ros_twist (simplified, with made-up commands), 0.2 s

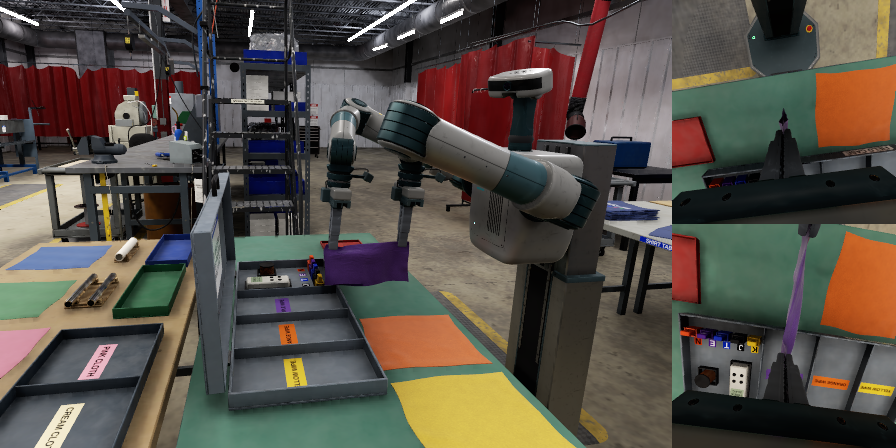R 564 -48 181, 7 0 -100, -2 100 0, 2. L 363 -48 182, 7 -1 -100, 0 100 -1, 2. Base. Camera 777 1123 537, -18 -95 -24, -98 18 2

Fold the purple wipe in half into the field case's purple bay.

right_twist: {linear: {x: 0.127, y: 0.104, z: 0.013}, angular: {x: -0.01, y: -0.08, z: 0.00}}
right_gripper: {position: 0.004}
left_twist: {linear: {x: 0.131, y: 0.106, z: 0.015}, angular: {x: 0.01, y: -0.12, z: 0.02}}
left_gripper: {position: 0.004}
cmd_vel: {linear: {x: 0.000, y: 0.000}, angular: {z: 0.00}}
